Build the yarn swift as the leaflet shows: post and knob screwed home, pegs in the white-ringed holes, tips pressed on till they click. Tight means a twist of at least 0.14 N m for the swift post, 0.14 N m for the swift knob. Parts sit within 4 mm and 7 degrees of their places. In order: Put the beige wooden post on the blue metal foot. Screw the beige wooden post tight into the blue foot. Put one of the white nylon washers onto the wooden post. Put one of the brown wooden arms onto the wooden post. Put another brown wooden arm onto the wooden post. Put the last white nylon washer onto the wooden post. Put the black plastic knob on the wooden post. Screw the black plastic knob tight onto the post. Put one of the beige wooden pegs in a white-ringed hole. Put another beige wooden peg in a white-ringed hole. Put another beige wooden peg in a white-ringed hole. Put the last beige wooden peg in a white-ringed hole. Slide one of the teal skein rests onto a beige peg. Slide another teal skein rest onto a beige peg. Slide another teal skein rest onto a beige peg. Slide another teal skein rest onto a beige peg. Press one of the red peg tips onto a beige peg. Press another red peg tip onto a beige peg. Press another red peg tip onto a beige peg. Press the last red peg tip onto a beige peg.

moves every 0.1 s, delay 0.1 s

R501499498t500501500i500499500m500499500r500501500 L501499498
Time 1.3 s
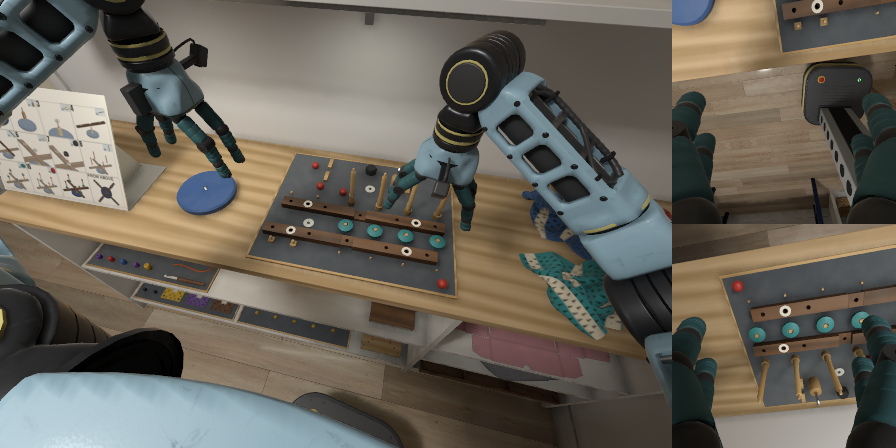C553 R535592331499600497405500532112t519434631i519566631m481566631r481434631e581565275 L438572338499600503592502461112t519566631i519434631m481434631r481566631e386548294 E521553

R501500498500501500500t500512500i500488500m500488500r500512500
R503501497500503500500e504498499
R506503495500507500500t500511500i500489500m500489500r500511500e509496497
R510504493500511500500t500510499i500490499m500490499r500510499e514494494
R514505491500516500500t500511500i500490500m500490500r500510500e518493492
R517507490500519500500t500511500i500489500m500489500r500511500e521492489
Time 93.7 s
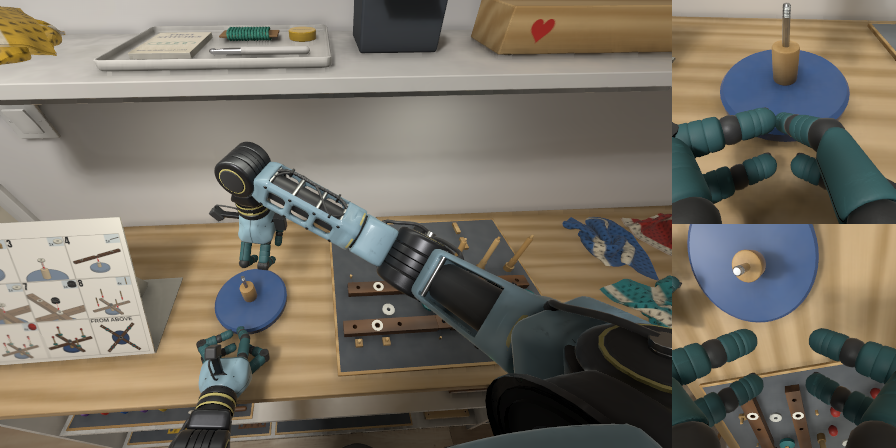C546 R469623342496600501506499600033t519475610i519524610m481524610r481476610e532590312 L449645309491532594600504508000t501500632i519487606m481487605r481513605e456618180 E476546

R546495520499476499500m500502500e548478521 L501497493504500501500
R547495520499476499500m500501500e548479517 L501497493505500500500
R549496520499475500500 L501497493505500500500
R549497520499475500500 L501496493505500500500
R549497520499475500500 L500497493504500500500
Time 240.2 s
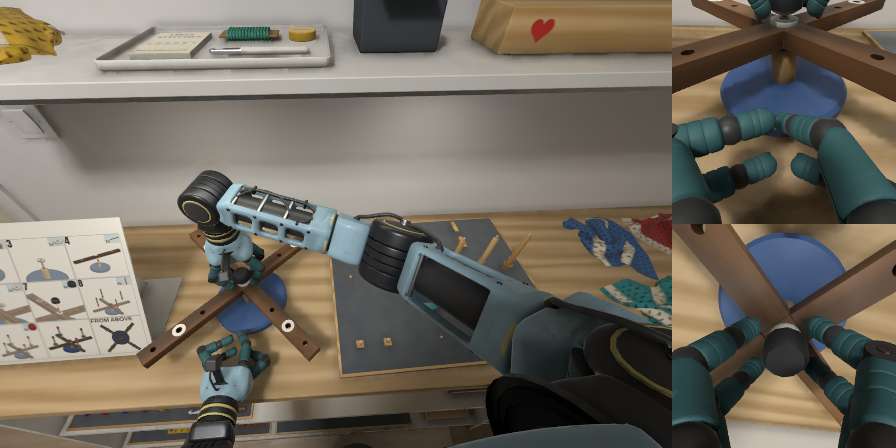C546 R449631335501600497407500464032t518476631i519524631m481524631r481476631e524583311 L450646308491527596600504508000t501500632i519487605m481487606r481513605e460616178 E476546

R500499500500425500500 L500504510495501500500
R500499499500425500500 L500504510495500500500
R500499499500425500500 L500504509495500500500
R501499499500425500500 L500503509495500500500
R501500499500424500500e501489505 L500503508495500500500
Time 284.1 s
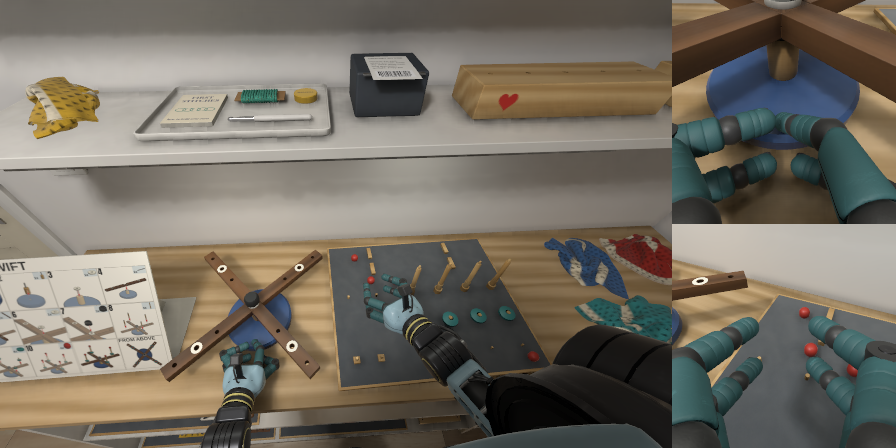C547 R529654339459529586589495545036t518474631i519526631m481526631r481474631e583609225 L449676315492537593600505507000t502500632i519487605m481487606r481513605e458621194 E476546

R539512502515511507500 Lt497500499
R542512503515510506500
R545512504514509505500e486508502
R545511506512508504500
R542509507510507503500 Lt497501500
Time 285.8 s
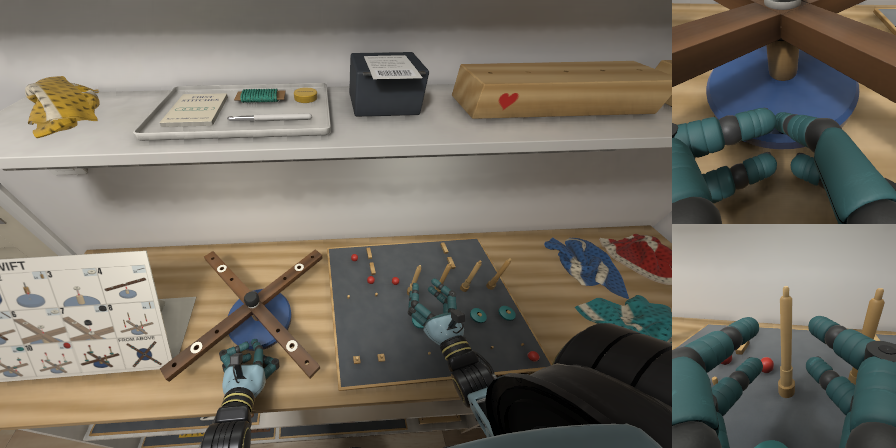C546 R553659344476497597597497524036t518474631i519526631m481526631r481474631e569613227 L445675316491537593600505507000t501499633i519487605m481487606r481513605e454621195 E476546

hold
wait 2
R499500502
R499500504
R498499508 Lt496502500
R498499512 Lt496501500
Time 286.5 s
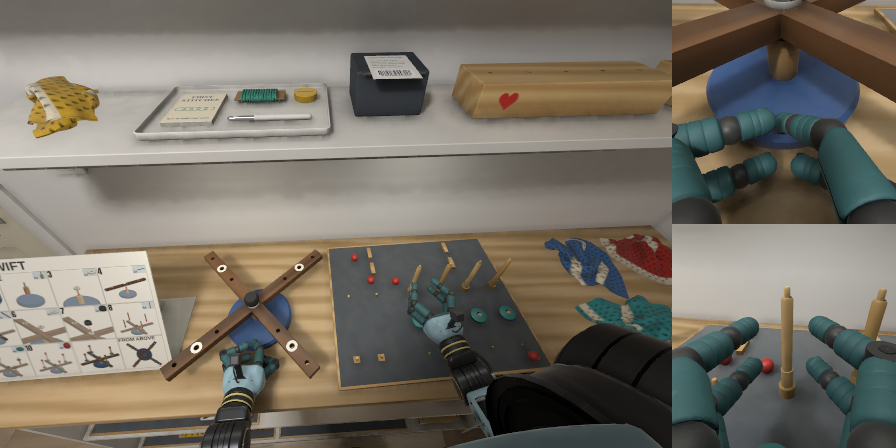C546 R553660345476497597597497524036t518474631i519526631m481526631r481474631e569613227 L445675316491537593600505507000t501500632i519487605m481487606r481513605e454621195 E476546

R497499516 Lt497502500
R497500520 Lt497503499
R496500520 Lt497504499
R497499519 L500504500t497504498
R497499514 Lt498505498
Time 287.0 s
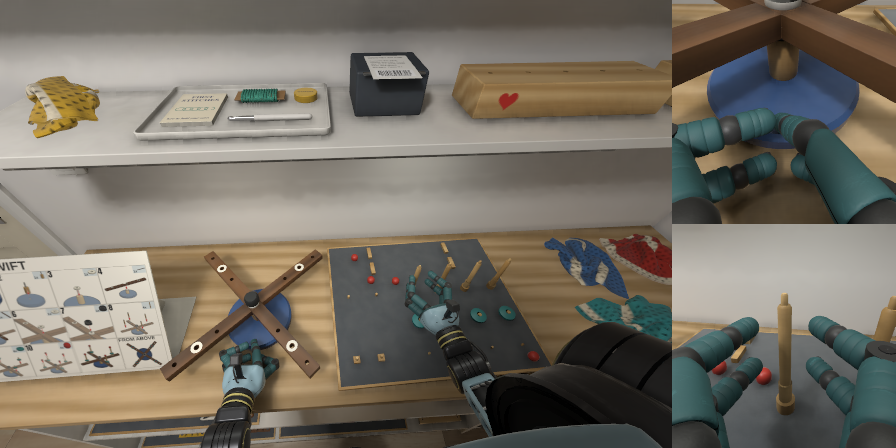C546 R552659351476496597597497524036t518474631i519526631m481526631r481474631e569615232 L445675316491537593600505507000t500498633i519487605m481487606r481513605e454621195 E476546

R498499510
R498499506
Lt497502499
Lt497503499
hold
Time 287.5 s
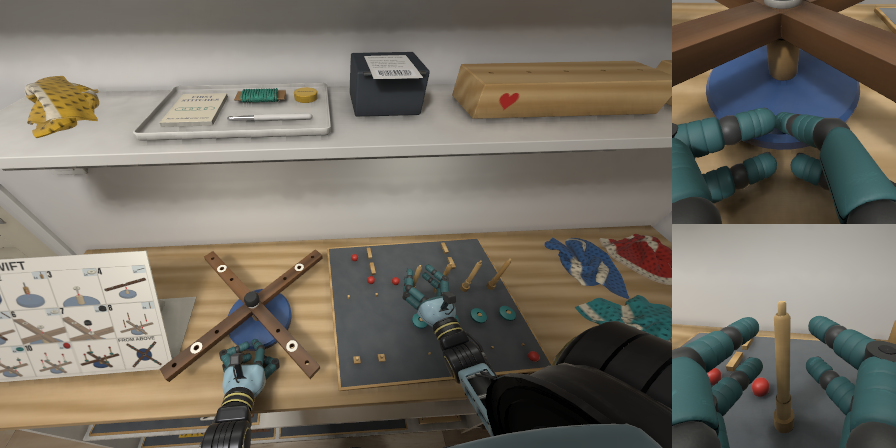C546 R552659354476497597597497524036t518474631i519526631m481526631r481474631e569616234 L445675316491537592600505507000t502500632i519487605m481487606r481513605e454621194 E476546

L500504498t497504500
hold
L500504498
Rt500504500i500495500m500495500r500505500 Lt496502500
R499500499
Rt500504500i500495500m500495500
R498500499t500504500i500495500m500495500r500505500 Lt496502500
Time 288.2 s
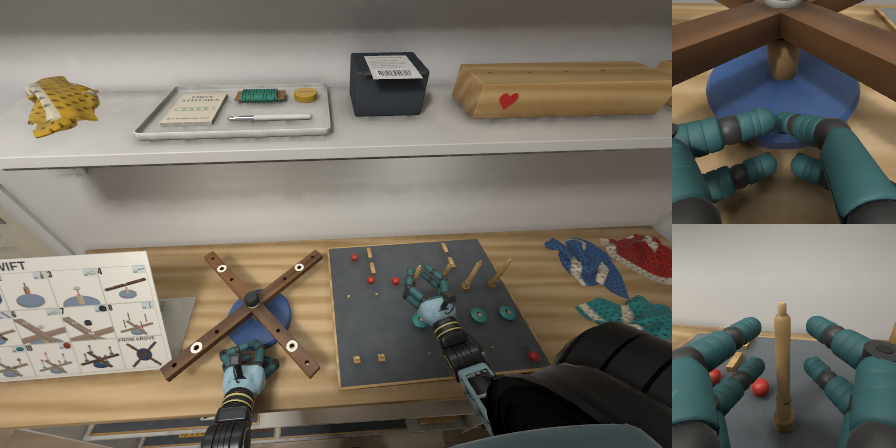C546 R552659354476497597597497524032t518476631i519524631m481524631r481476631e569616234 L445675316491537593600505507000t502500632i519487605m481487606r481513605e454621195 E476546

Rt500504500i500495500m500495500r500505500 Lt496502500
Rt500504500i500495500m500495500 Lt496501500
Rt500504500i500495500m500495500r500505500 Lt496502500
Rt500504500i500495500m500495500r500505500 Lt496503500
Rt500504500i500495500m500495500 L499505499t497504499
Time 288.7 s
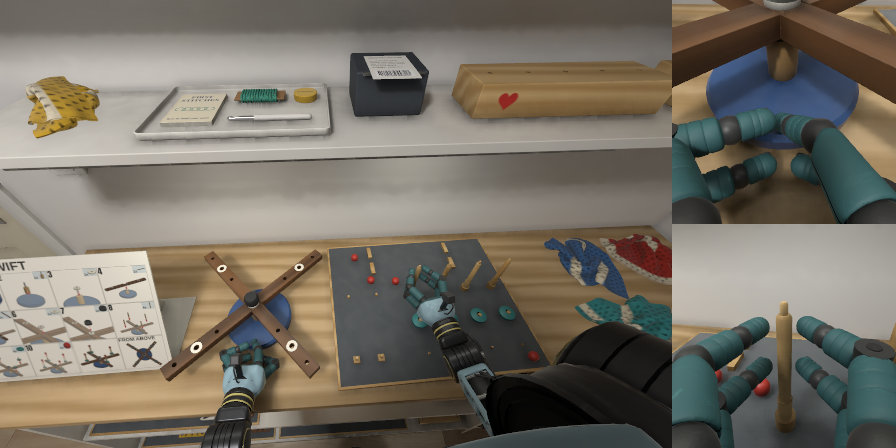C546 R551659354476497597597497524018t518482631i519516631m481517631r481483631e569616234 L445675316491537593600505507000t501498633i519487605m481487606r481513605e454621195 E476546

Rt500504500i500495500m500495500r500505500 L499504499t497505499
Rt500504500i500495500m500495500r500505500 Lt497505499
Rt500504500i500495500m500499500r500500501 Lt497505499
Rt500506497i500489495m500489495r500511495 Lt497505499
Rt500513493i500478488m500477488r500522488 L500504500t497505498
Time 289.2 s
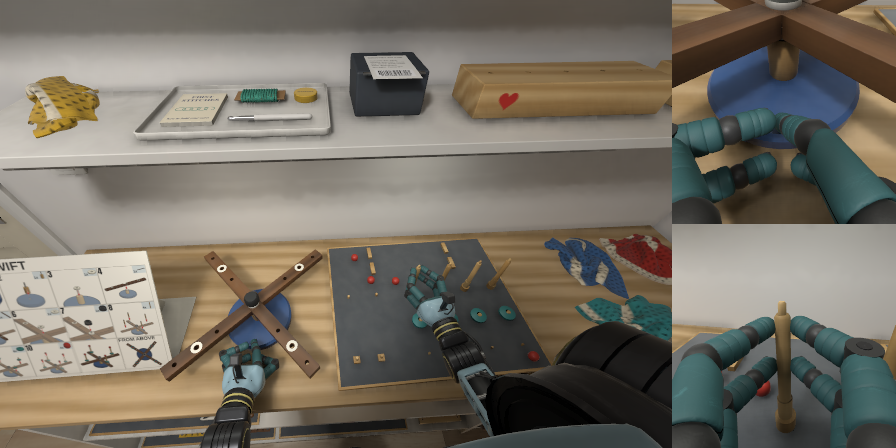C546 R551659354476497597597497524009t518487631i519512632m481512632r481487632e569616234 L444675316491537593600505507000t500499633i519487605m481487606r481513605e454621194 E476546

Rt500519489i500469480m500469481r500531481 Lt498505498
R500499500i500471481m500471482r500529482 Lt498505498
R500495500t500518491i500472482 Lt498505498
R500490500 Lt498503498
R499481500500499500500 Lt497503499
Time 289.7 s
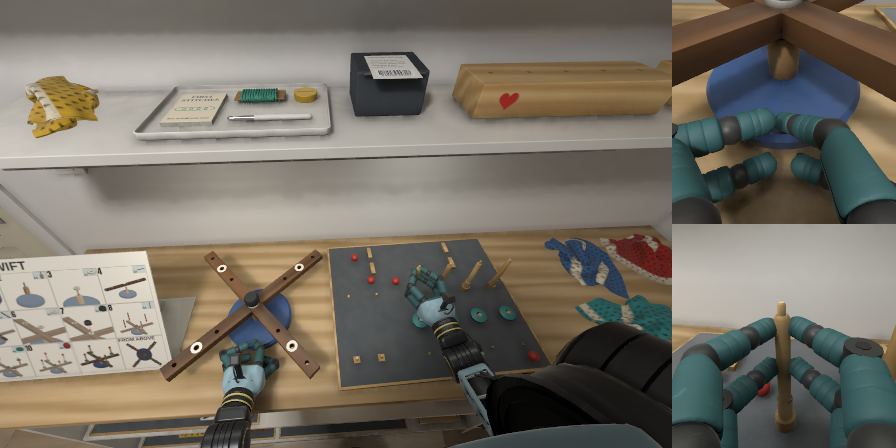C546 R551659354476497597597497524005t518488630i519510631m481510631r481489630e569616234 L445675316491537592600505507000t502501631i519487605m481487606r481513605e454621194 E476546

R498473499500498500500 L500503498
R493468499501496500500 L500503498
R485467499501493500500 L500504498
R472468499501490500500 Lt496502500
R460471498500489500500 L500505499t496501500
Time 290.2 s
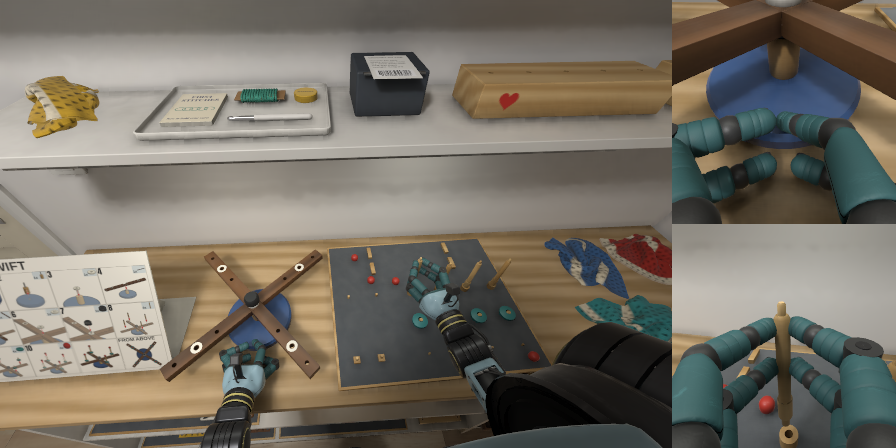C546 R550649354473497596596497527005t518488630i519510631m481510630r481489630e573613231 L445675316491537592600505507000t503501631i519487605m481487606r481513605e454621195 E476546

R449475498500488500500
R442478498500488500500 L500505499t496501500
R438481500501488499500 Lt496500499
R437483501501488499500 L499504499t496501500
R440486503501488500500 Lt496501499
